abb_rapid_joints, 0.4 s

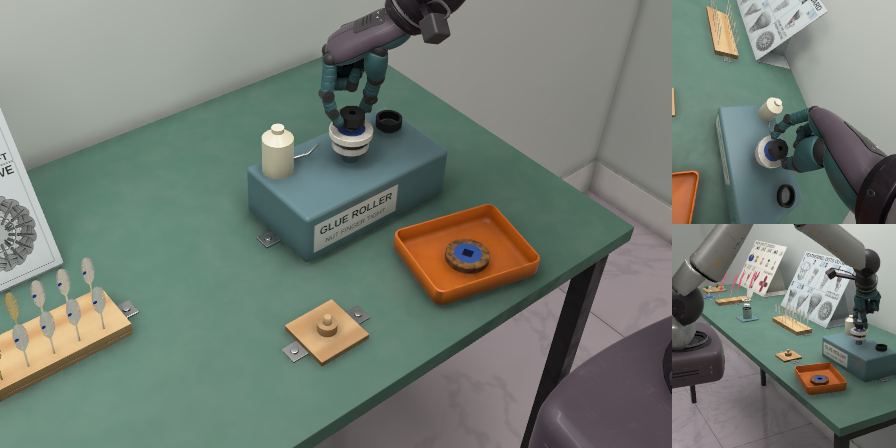R joints 20 40 22 87 29 38 -80, 615 61 149, 0 0 -100, 58 81 0, 7, tips -2 31 124, 33 62 125, 7 45 70, -10 42 61, -22 41 55. Torso joints 630. Camera -166 581 791, 63 -41 -66, -51 -86 4
MoveAbsJ [19.5,40.1,21.6,87.3,29.2,38.4,-79.8], vmax, fine, tool0;
g_MoveTo 7.4;
Set_thumb [-2.5,31.2,124.4];
Set_index [33.3,62.3,125.0];
Set_middle [6.8,44.9,69.7];
Set_ring [-9.9,42.1,61.5];
Set_little [-21.9,40.8,55.4];
Set_torso [630.4];

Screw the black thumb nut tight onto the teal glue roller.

g_MoveTo 0.0;
Set_thumb [11.4,40.2,123.9];
Set_index [24.2,50.6,121.6];
Set_middle [6.8,44.9,68.9];
Set_ring [-9.9,42.1,60.8];
Set_little [-21.7,40.8,55.5];
